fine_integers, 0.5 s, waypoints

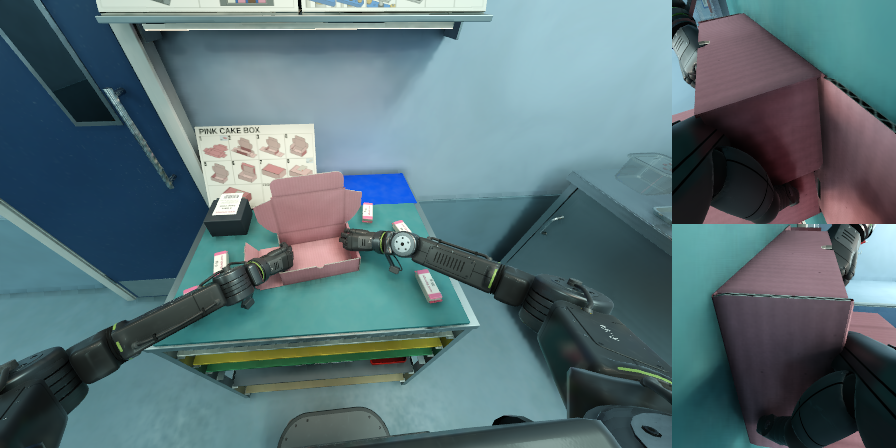R 578 -87 900, 74 21 -64, -12 98 18, 8, tips 15 26 105, 18 46 105, 3 48 105, -10 49 103, -22 51 92. L 543 121 899, 84 12 -53, -13 99 2, 0, tips 9 -34 103, 17 -43 105, 5 -43 106, -11 -43 101, -23 -42 91. Base. Head -5 46. Camera 123 -5 1453, 69 -6 -72, -9 -100 0
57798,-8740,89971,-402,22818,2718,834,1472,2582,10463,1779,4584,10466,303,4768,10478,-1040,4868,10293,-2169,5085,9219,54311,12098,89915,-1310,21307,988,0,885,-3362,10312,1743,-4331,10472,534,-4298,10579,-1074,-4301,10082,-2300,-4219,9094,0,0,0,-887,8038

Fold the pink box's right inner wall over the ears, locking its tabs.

57545,-8388,89699,-22,22872,3208,1026,1508,2523,10463,1784,4609,10457,301,4869,10479,-1041,4965,10290,-2187,5129,9224,54718,12130,89217,-1171,21037,912,0,1841,-7045,7942,1598,-2414,9414,400,-3082,9860,-1006,-3951,9959,-2286,-4208,9088,2,10,5,-917,8029
